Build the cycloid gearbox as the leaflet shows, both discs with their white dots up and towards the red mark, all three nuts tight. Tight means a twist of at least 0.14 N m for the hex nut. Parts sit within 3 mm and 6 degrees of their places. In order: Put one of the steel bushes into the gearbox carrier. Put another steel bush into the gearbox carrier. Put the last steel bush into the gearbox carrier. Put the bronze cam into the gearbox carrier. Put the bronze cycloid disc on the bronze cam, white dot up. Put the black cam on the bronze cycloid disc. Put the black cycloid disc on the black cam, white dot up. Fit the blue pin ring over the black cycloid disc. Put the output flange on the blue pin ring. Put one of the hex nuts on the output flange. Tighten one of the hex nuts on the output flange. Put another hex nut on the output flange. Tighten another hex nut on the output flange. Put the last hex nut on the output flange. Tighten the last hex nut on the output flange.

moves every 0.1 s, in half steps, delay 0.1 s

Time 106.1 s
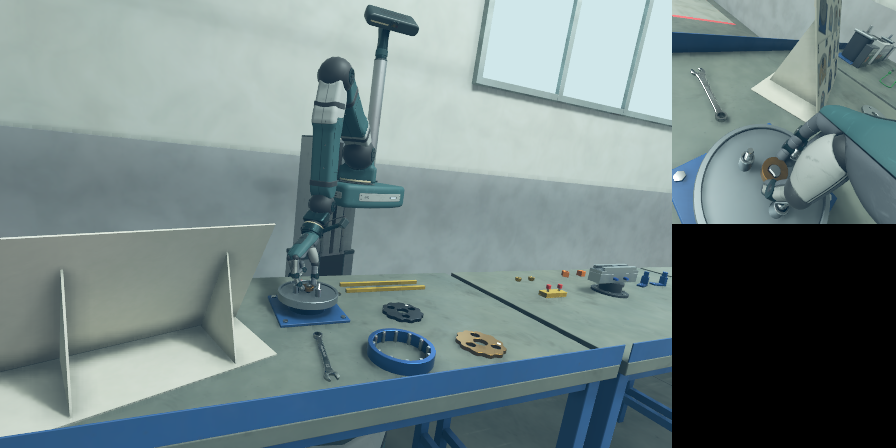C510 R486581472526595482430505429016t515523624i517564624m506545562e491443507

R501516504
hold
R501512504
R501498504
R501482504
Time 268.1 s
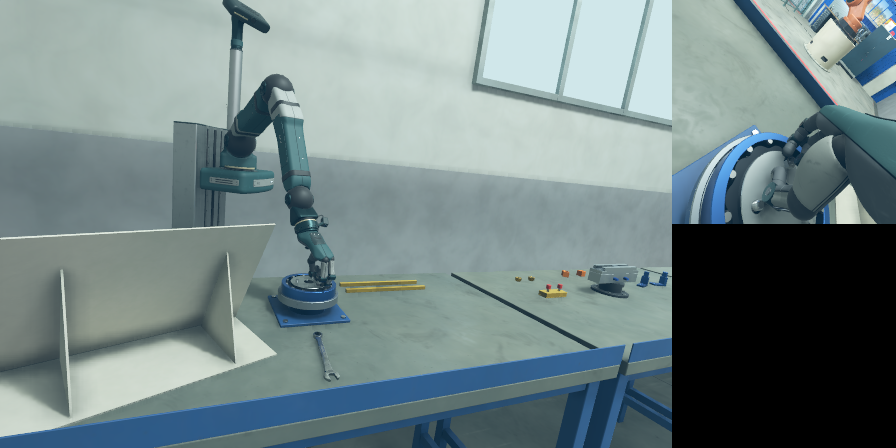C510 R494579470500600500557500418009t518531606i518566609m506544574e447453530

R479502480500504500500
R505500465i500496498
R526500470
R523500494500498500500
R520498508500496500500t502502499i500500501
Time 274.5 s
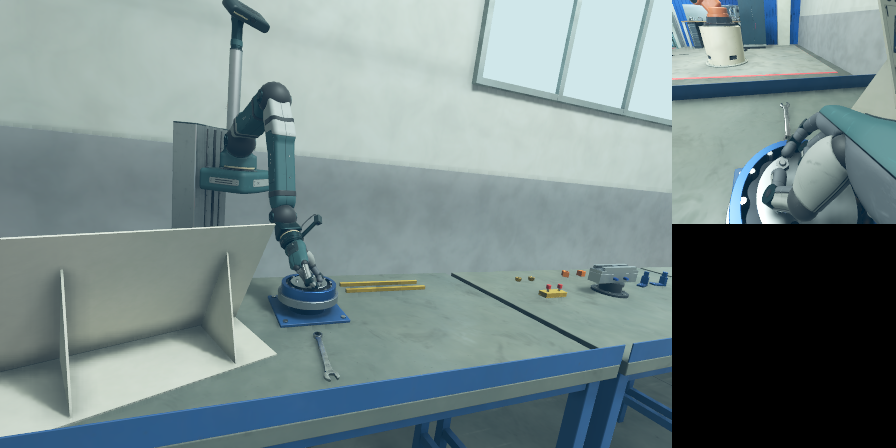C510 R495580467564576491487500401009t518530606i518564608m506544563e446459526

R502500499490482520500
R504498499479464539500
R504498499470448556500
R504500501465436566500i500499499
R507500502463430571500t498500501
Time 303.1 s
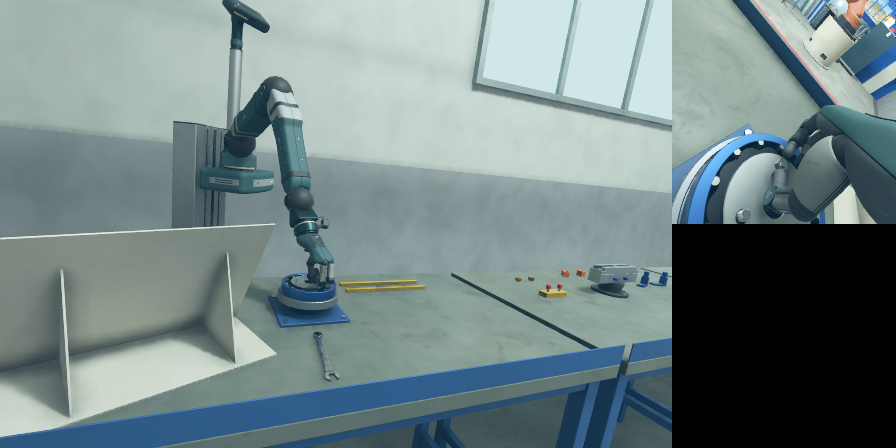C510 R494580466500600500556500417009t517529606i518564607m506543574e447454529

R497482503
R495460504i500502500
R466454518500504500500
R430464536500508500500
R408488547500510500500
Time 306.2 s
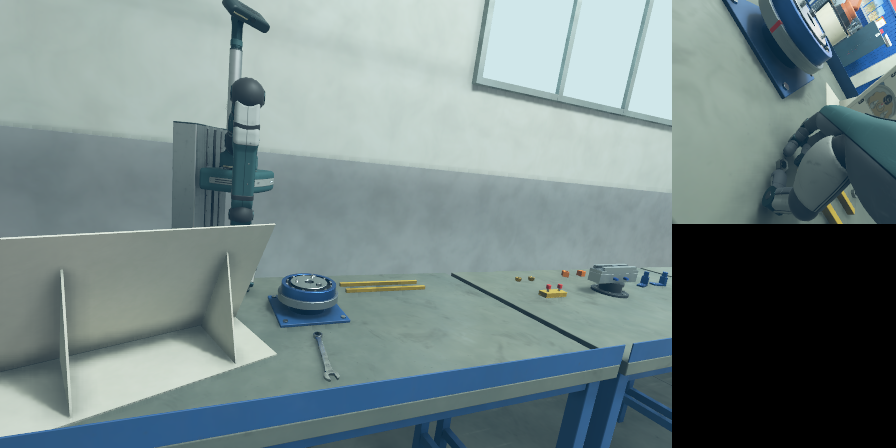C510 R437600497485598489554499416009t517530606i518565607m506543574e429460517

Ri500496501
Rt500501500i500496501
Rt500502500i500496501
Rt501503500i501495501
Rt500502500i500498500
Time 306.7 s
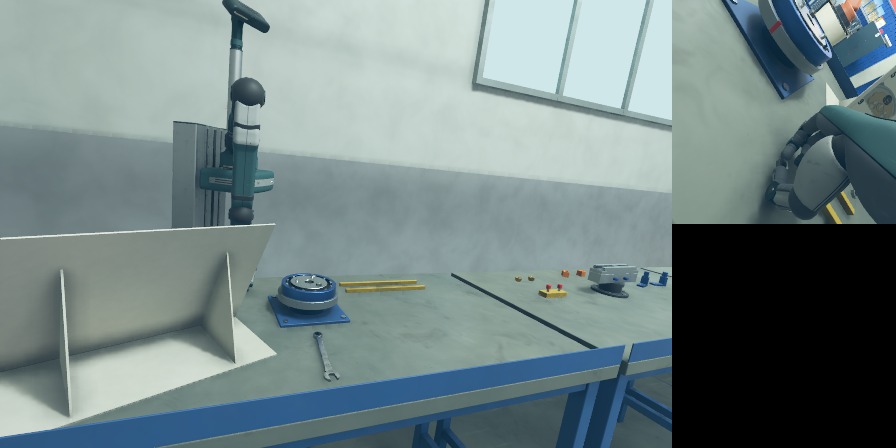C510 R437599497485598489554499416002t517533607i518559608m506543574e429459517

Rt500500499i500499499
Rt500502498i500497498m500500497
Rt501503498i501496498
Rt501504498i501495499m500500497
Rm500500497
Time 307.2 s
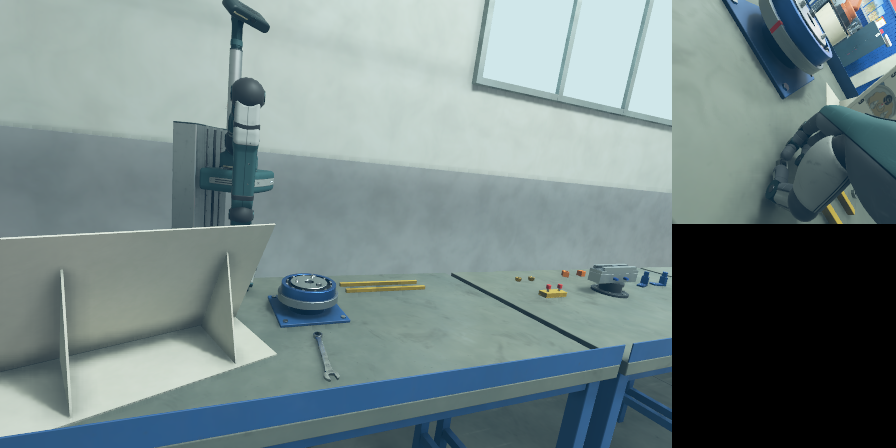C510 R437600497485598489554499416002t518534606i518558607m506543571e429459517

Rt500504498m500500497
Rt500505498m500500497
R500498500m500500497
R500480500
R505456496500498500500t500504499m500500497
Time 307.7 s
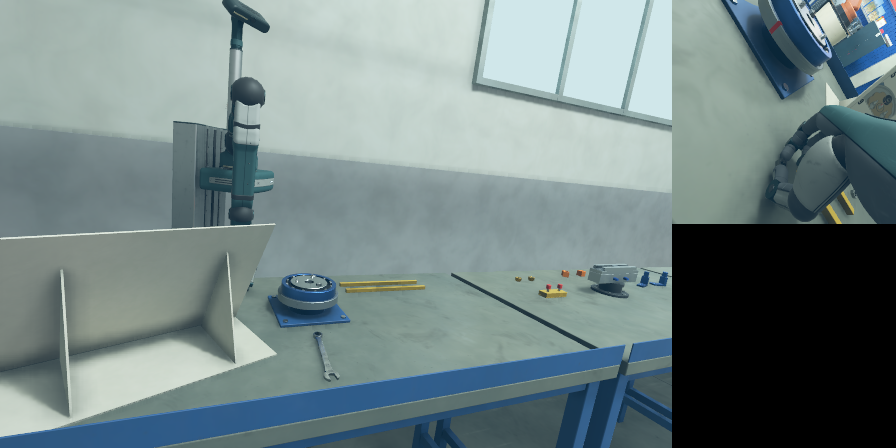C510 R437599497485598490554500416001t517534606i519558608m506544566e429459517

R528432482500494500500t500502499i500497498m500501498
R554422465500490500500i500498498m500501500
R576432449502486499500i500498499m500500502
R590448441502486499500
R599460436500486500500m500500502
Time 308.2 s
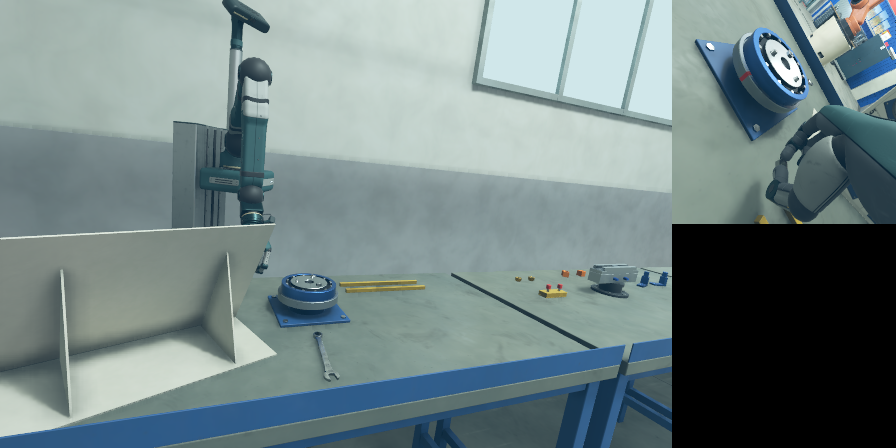C510 R450582488485598489561500420002t517534606i518558608m506544566e430443527

R601468435500486500500
R599476437500486500500i501497498
R592484442500488500500
R570496458499492498500t501503499i501496498m500500499
R544508475499496498500m500500498
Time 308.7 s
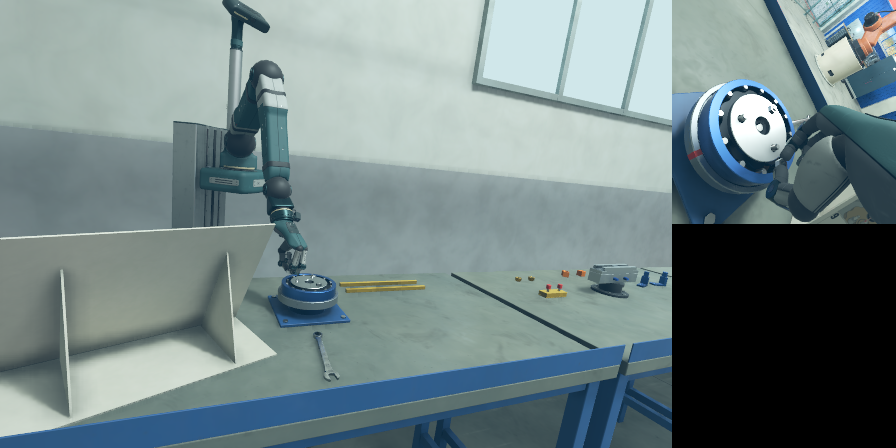C510 R475575471486598487570501428002t517534606i519558608m506544567e438443531

R522506489t500504499i500495498m500500497
R508502497t500502499i500497498
Ri500498499m500500501
Rt500502499
Rm500500502
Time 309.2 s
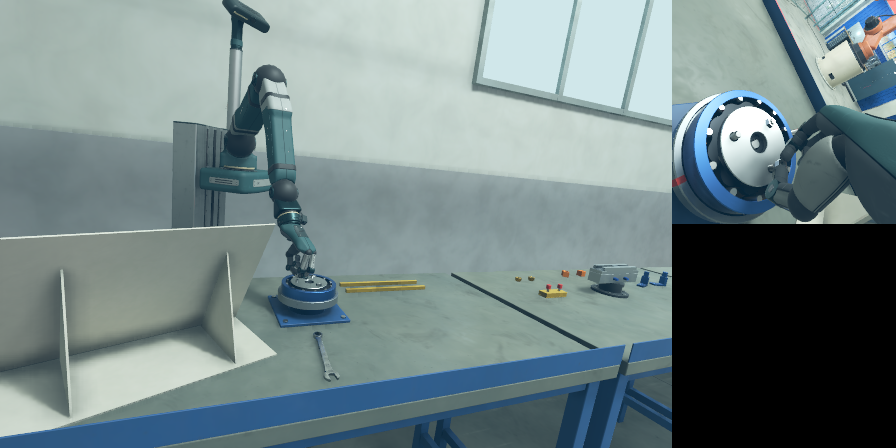C510 R479576469487598487571500429002t518534606i518558608m506544565e441447530

R500506500m500500502
R500510500
R502512499
R500510500
hold
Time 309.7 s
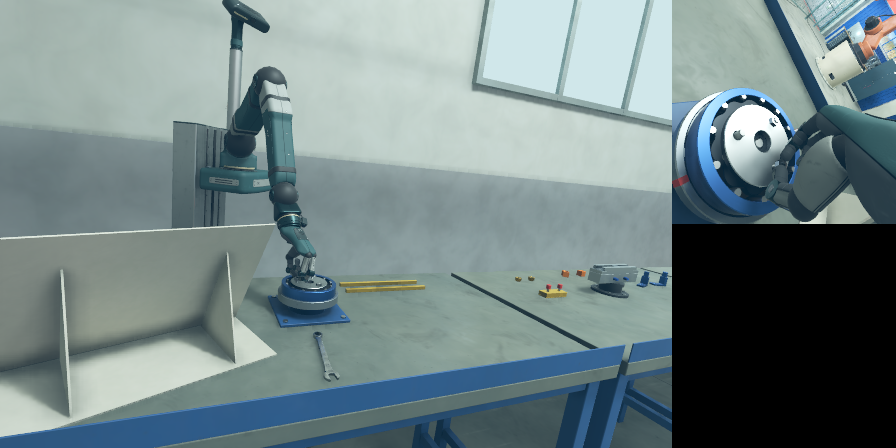C510 R479578469487598487571500429002t517534606i518558608m506544567e441448529

R500504500t500503499i500496498
Ri501496498m500500499
Ri501495498
R500500500t501504499m500501498
Rm500500497
Ri501495497m500500497
Rm500500498
Ri501496498
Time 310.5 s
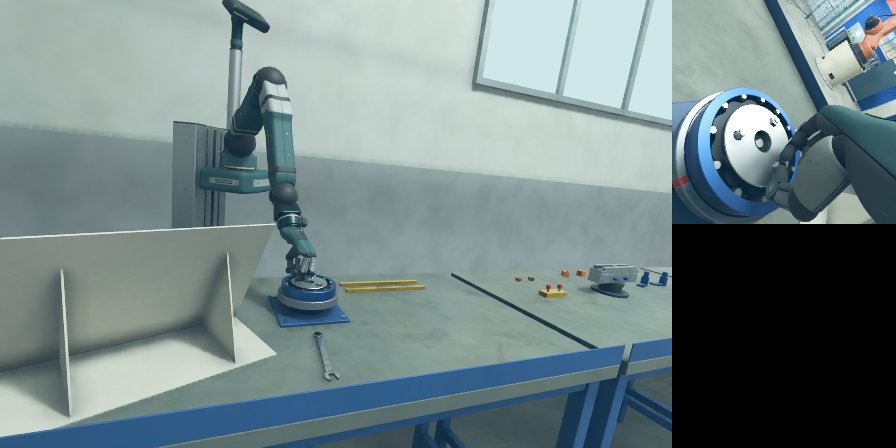C510 R479578469487598487571500429002t517534606i519558608m506544564e441448529

Rt500501499i500498499
Rt500499500i500501500m500500501
Rt500497500i500503500
Rt500495501i500505500
Rt500496500
Rt500499500i499504500m500499504
Ri499502500m500499507
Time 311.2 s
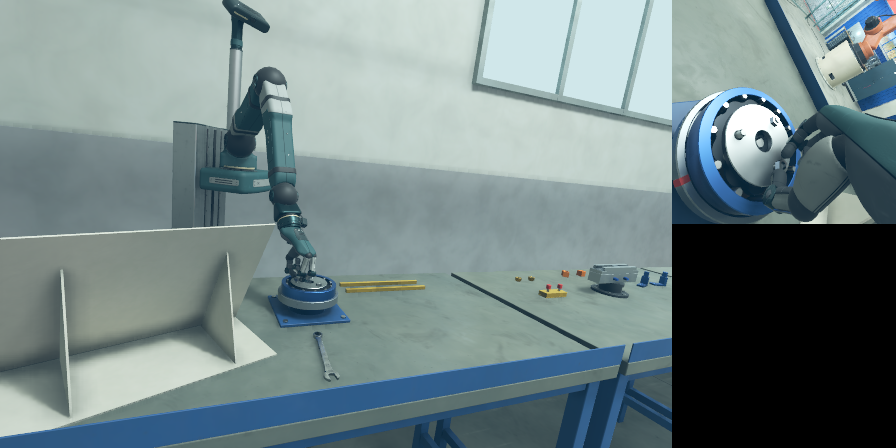C510 R479578469487598487571500429009t517529606i518563608m506544564e442448529

Rm500499507
Rm500500505
Rm500500503
Rm500500502
hold
R500500500504510494500
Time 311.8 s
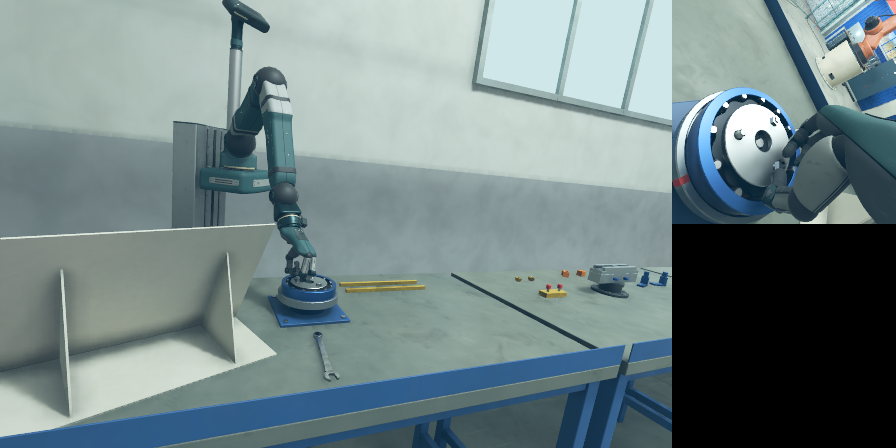C510 R479578469487598487571500429009t517530606i518564608m506543573e441448529

R500500500512524485500
R497502499515532482500
R497502499515534480500
R500500500508522487500
R500498500503508495500
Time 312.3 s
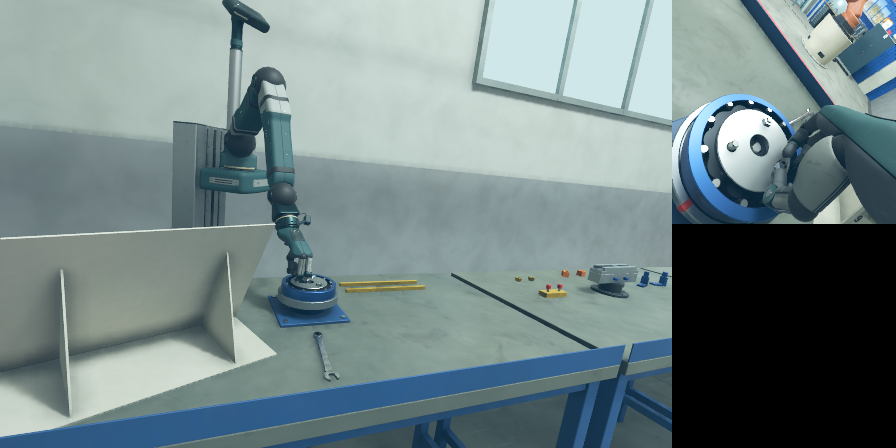C510 R480578469498600499554500416008t517530606i518564608m506543574e441449529

hold
hold
R499504517500498500500
R499506530500496500500
R494504515500500500500
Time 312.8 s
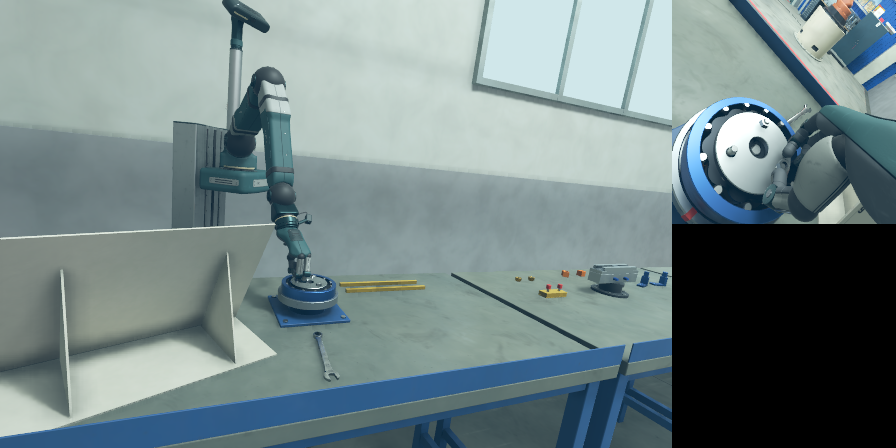C510 R480579470500600500551500414009t517530606i518564608m506543574e441448529

R488504496
R480502492500504500500i500497499
R479502492500504500500
R494502477i501496498
R516500461i501495498
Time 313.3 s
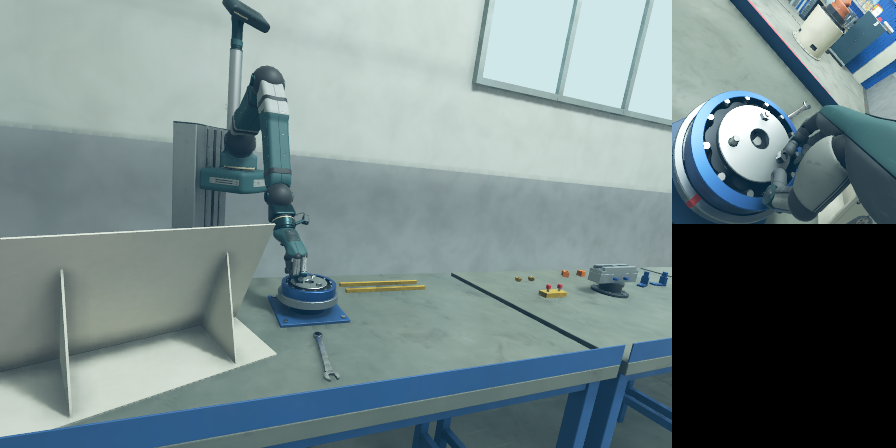C510 R477579470500600500550500413010t517530606i517567609m506543574e440448528

R523500475i500498499
R520500504500498500500i500501500
R522498510500496500500
R523500507500496500500t505502499i500501501
R506500519t504503498
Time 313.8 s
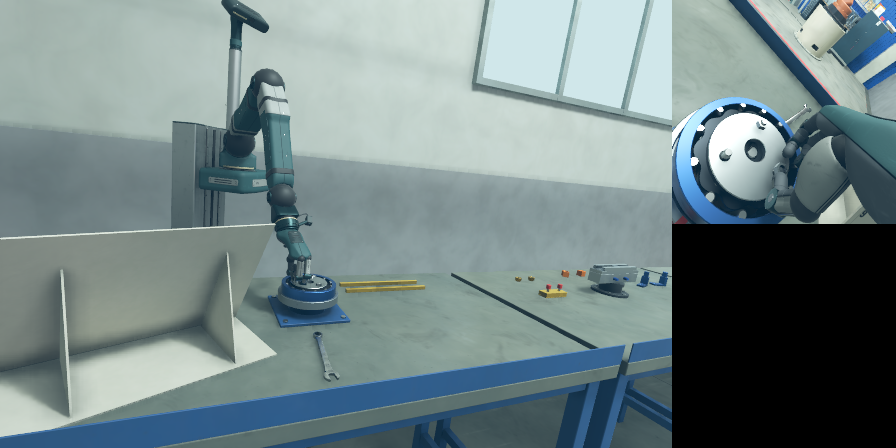C510 R481579468500600500551500414010t515528608i518564607m506543574e441450528

R480502536t502503498
R474500523t500501499
R480498498500502500500t499500500
R480502490500504500500
R475502489500506500500i500497499
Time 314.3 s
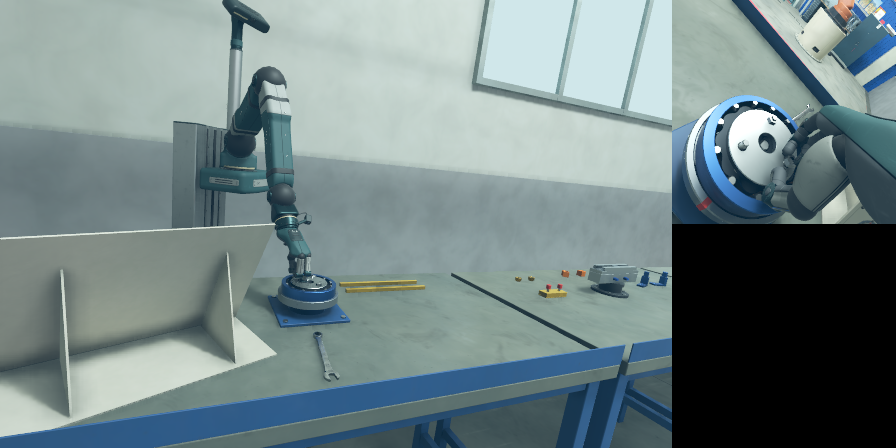C510 R479579472500600500551500414009t519531606i518566609m506543574e441448529

R494500477i500497498
R517500463i500496498
R524500477500498500500i500499499
R520500502500496500500
R523498507500496500500i500501500
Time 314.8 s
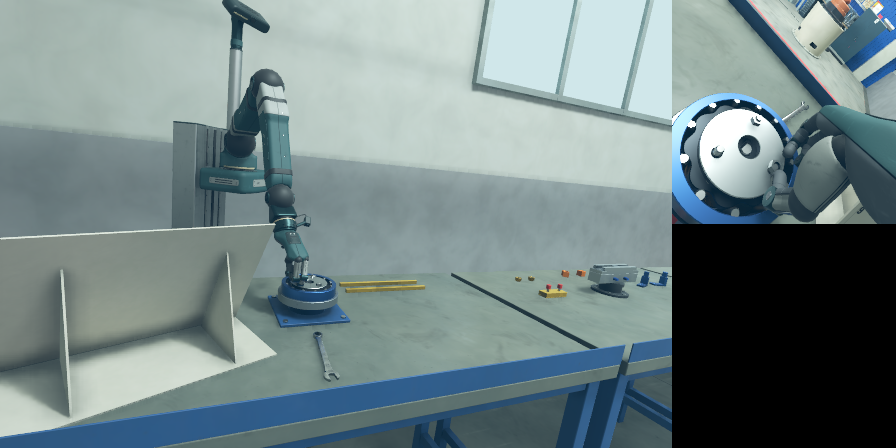C510 R479580466500600500549500413010t516528607i518563607m506543574e440450527

R525500504500496500500i500501501
R504500520t503503498
R478502537t501503498
R474498523
R480498498500504500500t499500501
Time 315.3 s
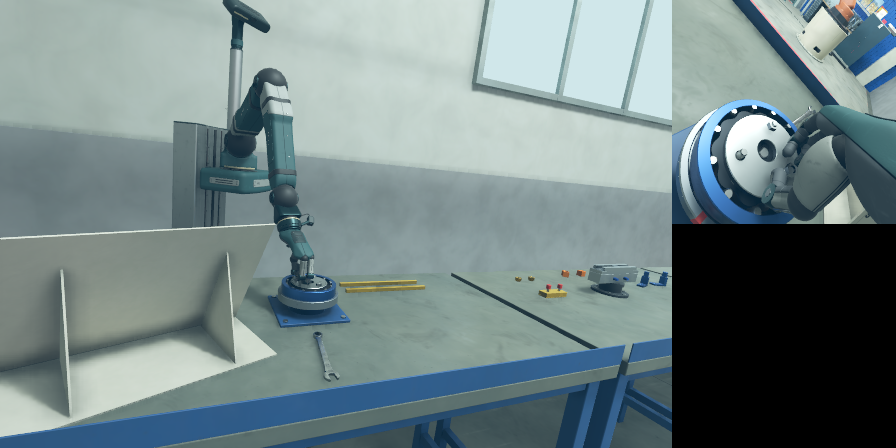C510 R481580472500600500552500414008t518530606i518565608m506543574e442449529

R480502490t499499501i500498499
R477502489500504500500
R494500475i500496499
R517500463
R524502477
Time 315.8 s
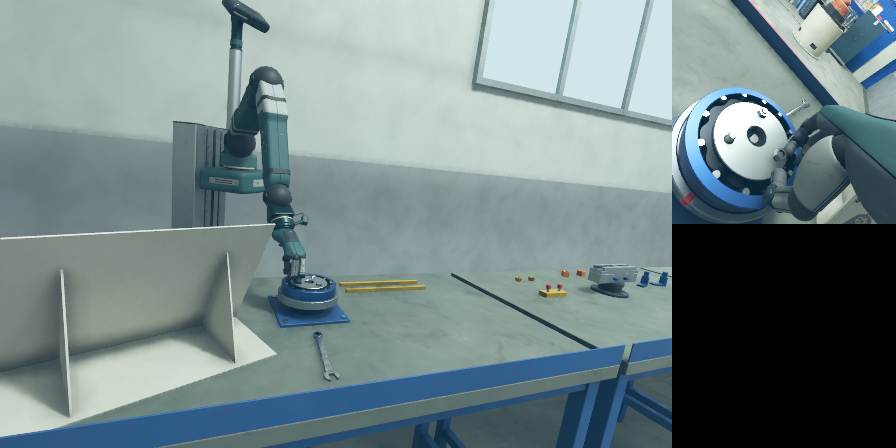C510 R477579469500600500549500413009t518530607i518565608m506543574e440449528

R520502502500498500500i500501500
R521498508500496500500i500501500
R523500507500496500500t505503499
R506500519t504504498
R480502536t502504497
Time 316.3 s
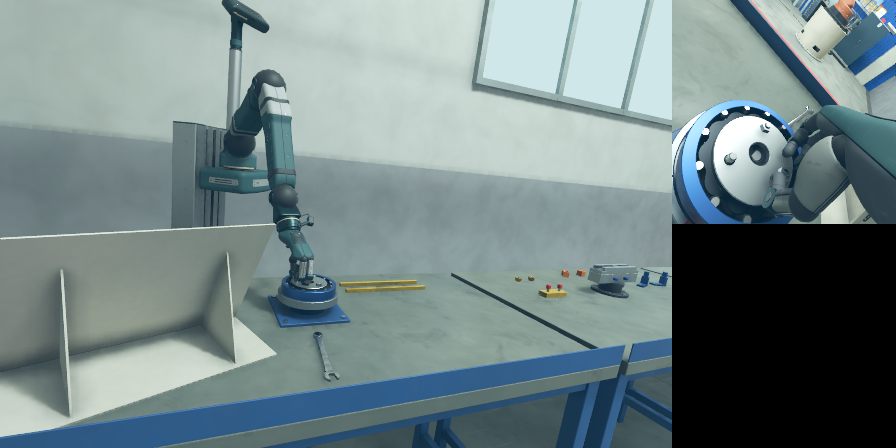C510 R483579468500600500551500414011t517527608i518564608m506543574e442451528

R474498523t500501499
R480498498500502500500t499499500
R480502490500504500500
R478502490500506500500i500497499
R494500477
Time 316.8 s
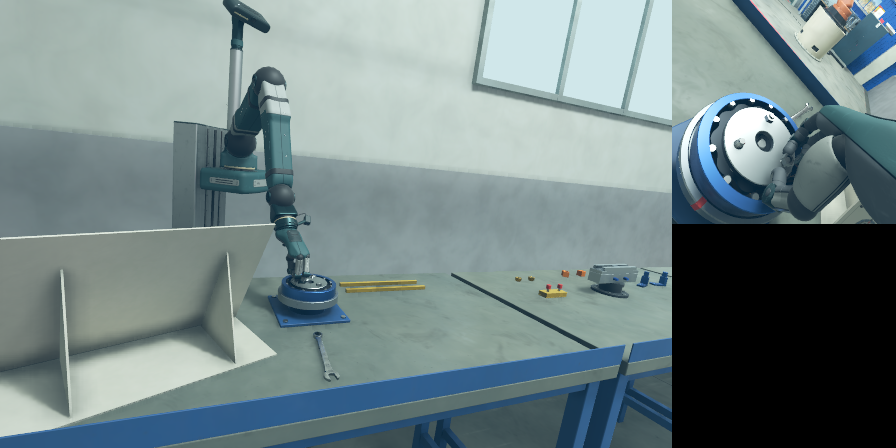C510 R478580471500600499551499414010t518530606i518567609m506543574e440448529

R517500463i500496499
R523500475500498500500
R520500502500496500500t500501500i500501500
R523498507500496500500i500501500
R523500507500496500500t504503499
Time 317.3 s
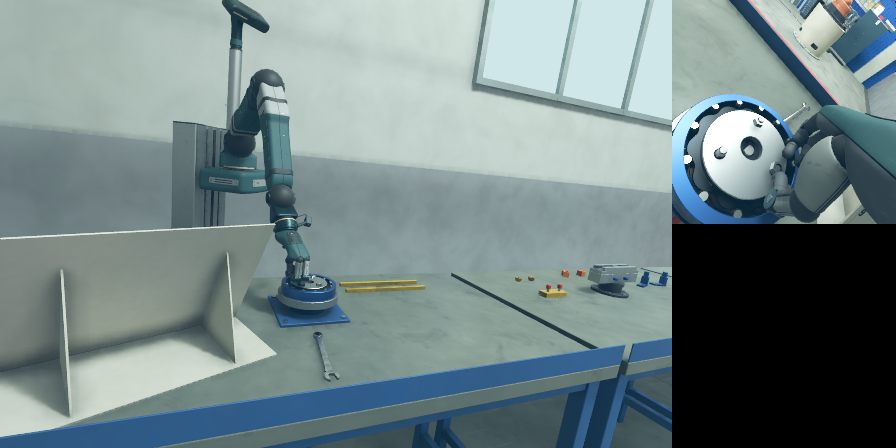C510 R479580466500600500550500413010t515528607i518563608m506543574e441450527

R504500520
R480502536t501504498
R474500523500502500500t500501499
R480498498500504500500t499499500
R480502490500504500500
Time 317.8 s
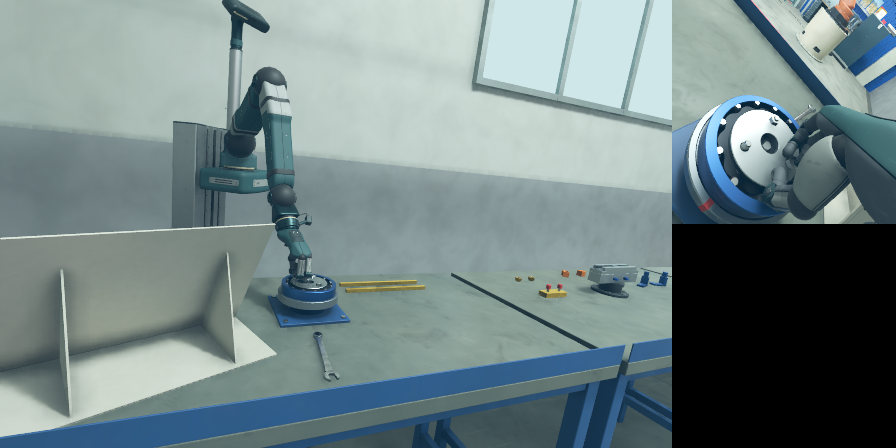C510 R480579472500600500552500414008t518531606i518566608m506543574e441448529

R475502489500504500500i500497499
R494500477
R517500463i500496499
R524500477
R520500502500498500500i500500501
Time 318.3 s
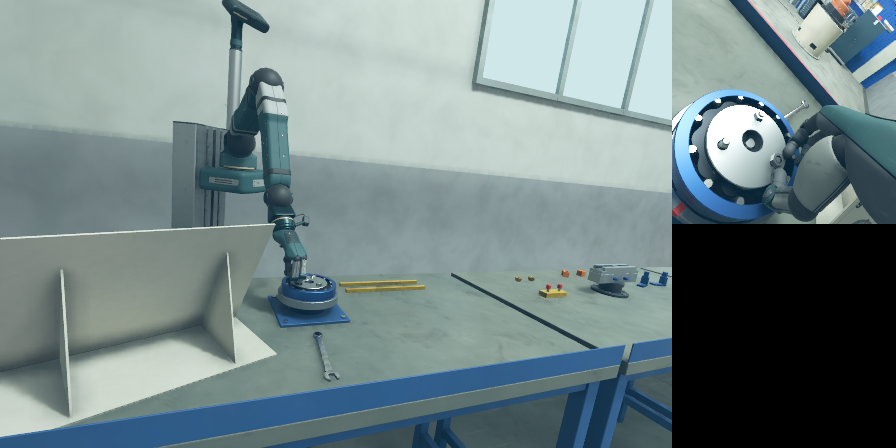C510 R478580468500600500549500413009t517530606i518564608m506543574e440450527

R523498507500496500500i500501500
R523500507500496500500t504503499
R504500520t504504498
R480500536
R474498523t500501500
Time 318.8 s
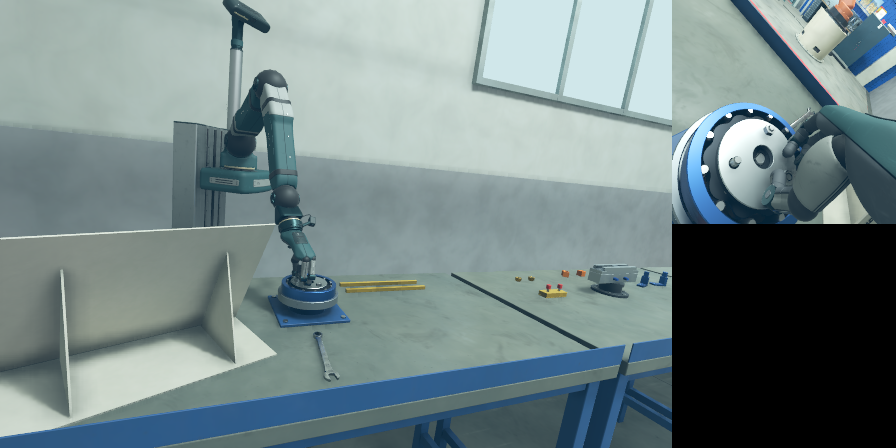C510 R482580469500600500552500414009t518530606i518564608m506543574e442450529

R480498498500502500500t499499500
R479502488500504500500
R474500485500506500500t499499500i499498500
R489500474
R517500463i500496499
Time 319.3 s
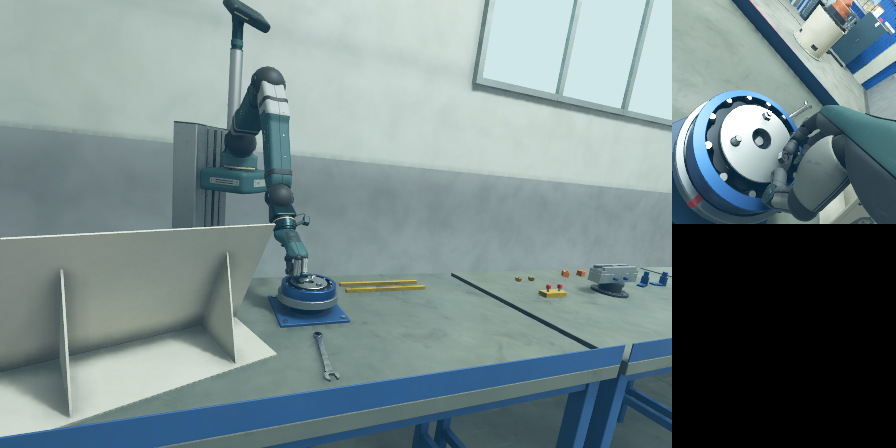C510 R477580470500600500550500413010t518530606i517567608m506543574e440448528

R527500479500498500500i500499499
R518500503
R507498515
R499500517t504502499
R497502509t504502499
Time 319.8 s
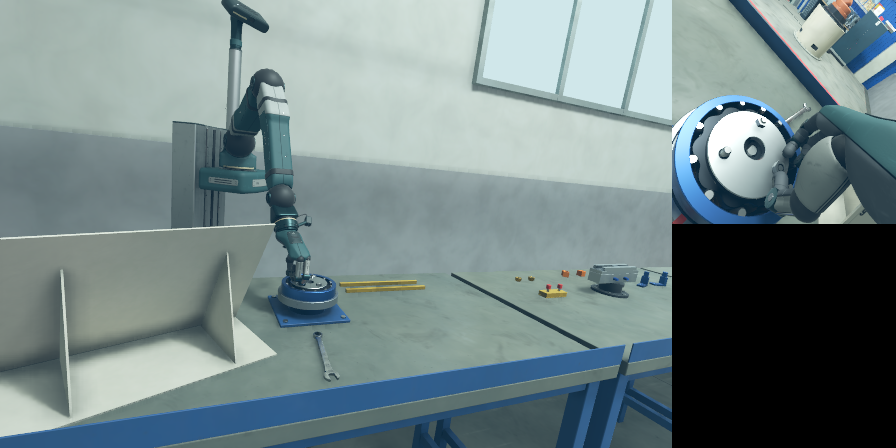C510 R480579468500600500550500413009t515529607i518564607m506543574e441450528

R494500502t502501500
Rt499500500
Rt499500500
R501500504
R501500516500498500500
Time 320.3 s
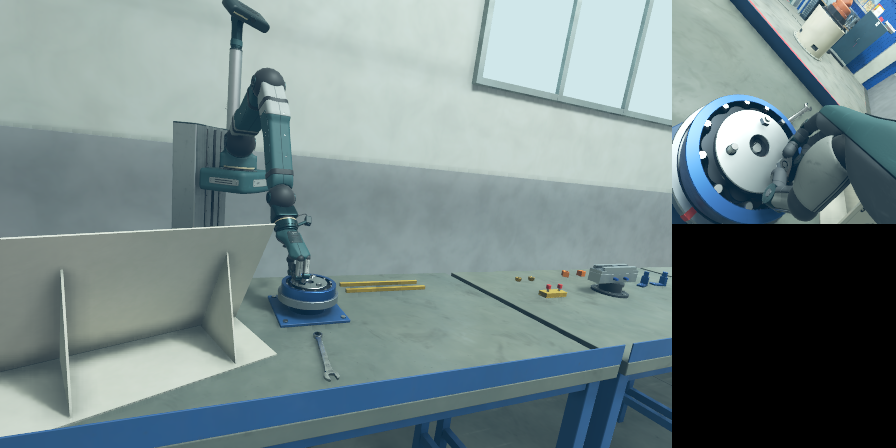C510 R480580469500600500550500414008t518530606i518564607m506543574e441449528

R501500527500496500500
R496500514500498500500
R489502497500502500500
R479502492500504500500
R476502491502504499500i501496499
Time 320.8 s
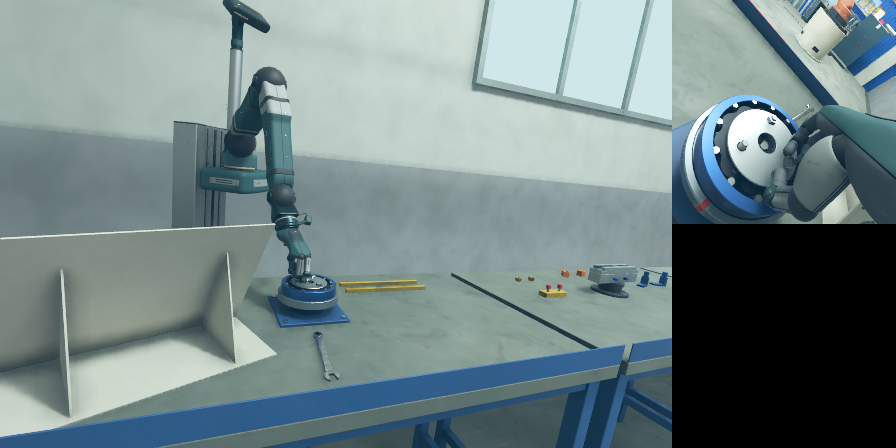C510 R479579472500600499551499414009t518530606i517567608m506543574e441448529

R494500477
R517500463i501495499
R524500477500498500500i500499500
R520500502500496500500
R523498507i499501500
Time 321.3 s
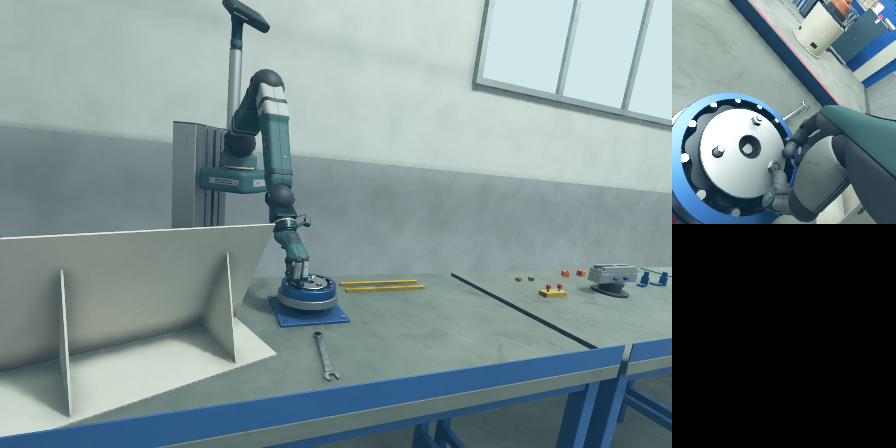C510 R479580466500600500550501413010t516528607i518563607m506543574e440451527

R525500504500496500500t504502499
R504500520t503503498i500501500
R478502537t501503498
R474498523499502498500t500501499
R480498498500504500500t499500500
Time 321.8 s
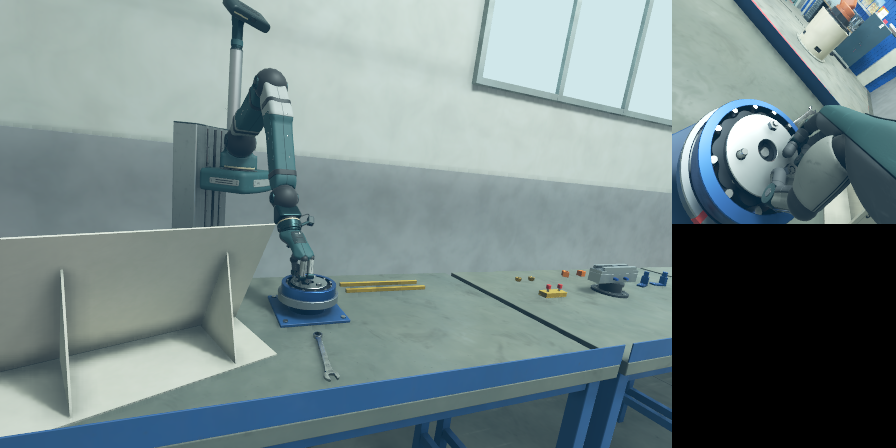C510 R481580472500600500552500415008t519530606i518564608m506543574e442449529

R479502488500504500500
R474500485500506500500t499499501
R489500472i499497499
R515500461
R527500479500498500500
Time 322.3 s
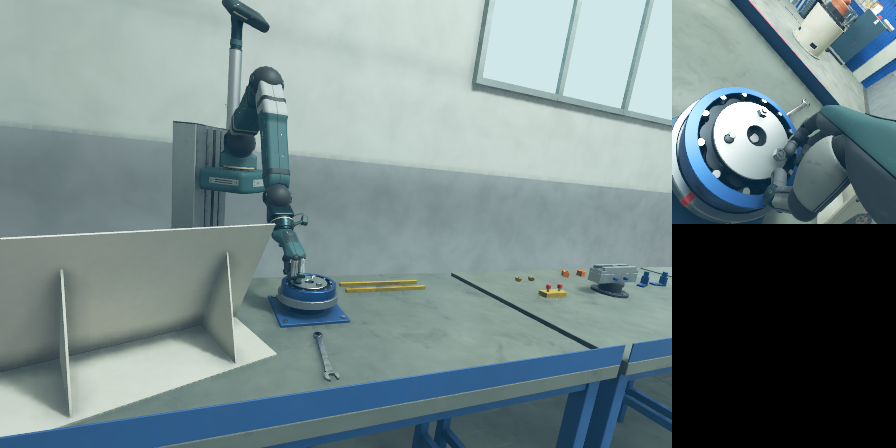C510 R477580469500600500549500413009t517530607i518565608m506543574e440449528

R520500504500496500500
R521498508t503502499i500501500
R526500508500496500500t505503498
R507500521
R480502536t502504498
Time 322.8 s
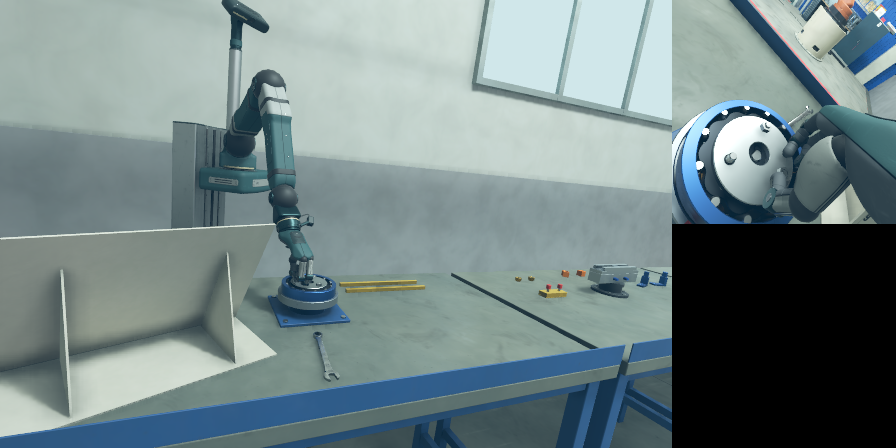C510 R483579468500600500552500414011t517528608i518564608m506543574e442451528

R472498522t500501500i500499500
R478498499500504500500t499499500
R479502488500506500500
R473502488t499499500
R487500473500504500500
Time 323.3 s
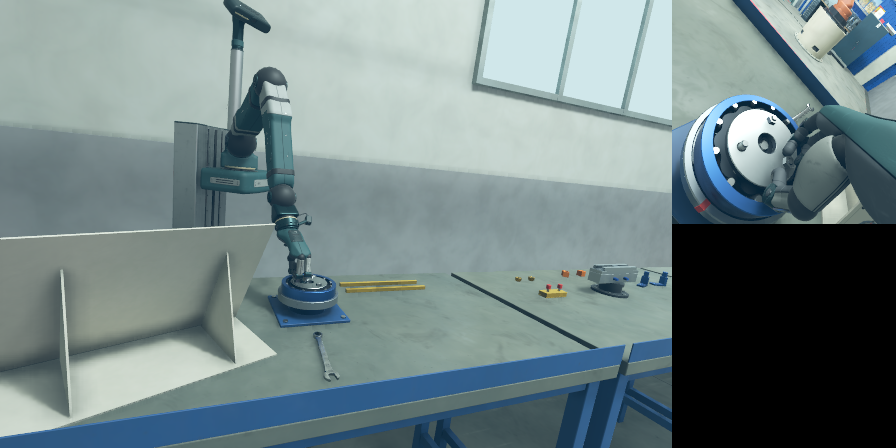C510 R479580471500600499551500414010t518530606i518567608m506543574e441448529

R515500461i500496499
R527500479500498500500i500499500
R522502503500496500500
R523500507500496500500t504502499
R526500508500496500500t507502499
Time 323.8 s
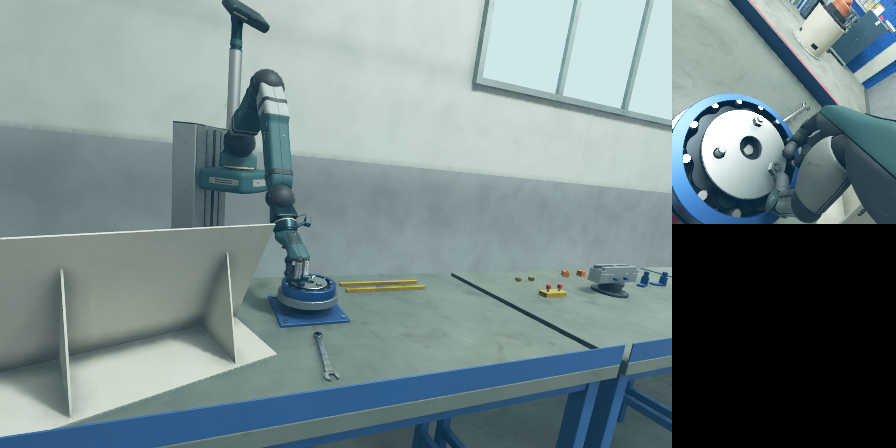C510 R480580467500600500550500414010t512528607i518564608m506543574e441450527

R509500522t506503498
R482500535t503504498
R472498522500502500500t500501500
R478498497500504500500t499500500
R477502489500506500500
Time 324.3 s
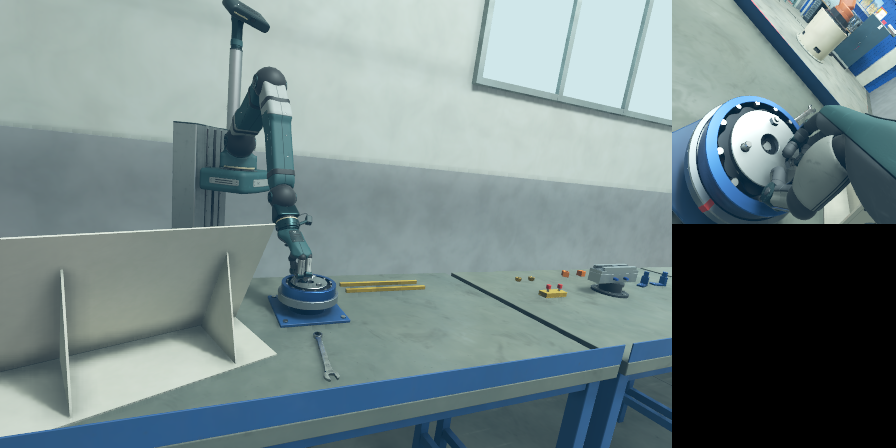C510 R480579473500600499552499414008t519531606i518565608m506543574e441448529

R472502486t499499500
R489502474502504499500i500497499
R517500463
R527500479500498500500
R520500504500496500500
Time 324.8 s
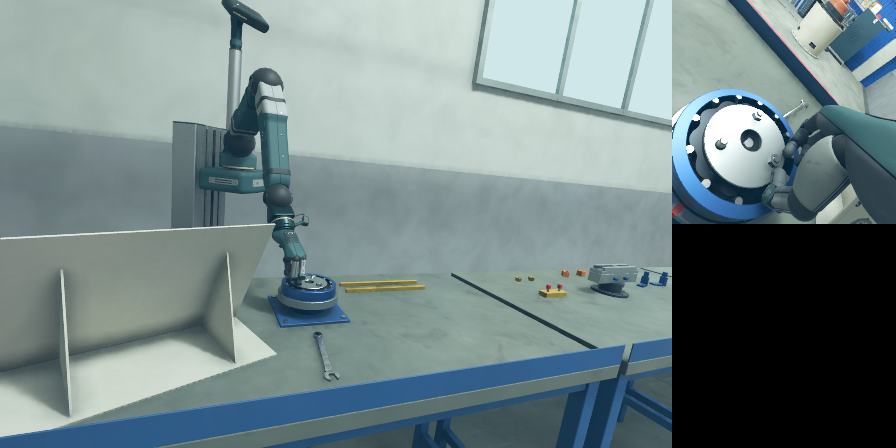C510 R478580466500600500549500413010t517529607i518564608m506543574e440450527

R523500507500496500500t504502499
R525500506498496501500t505503498
R507500521498496501500t504504498
R482502535t502504498
R474500523500502500500t500501500
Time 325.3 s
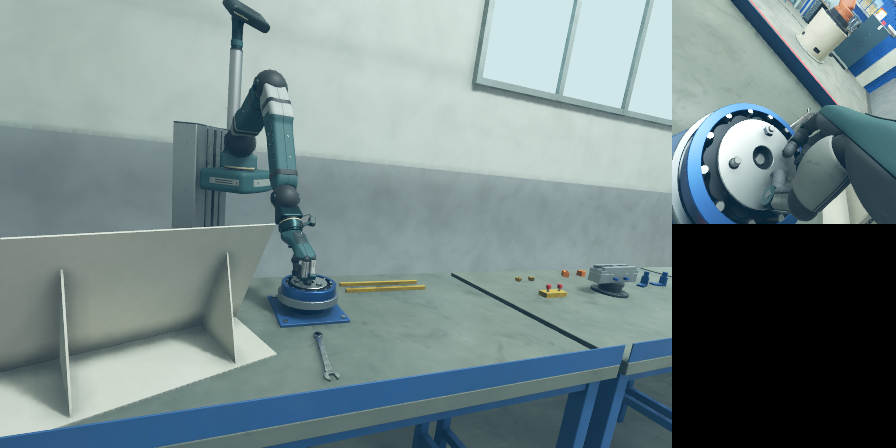C510 R483580469500600500552500415009t518530606i518564608m506543574e442450529

R478498499500504500500
R477500489500506500500t499499500
R473500488502506499500t499499500
R487500473502504499500
R515502461
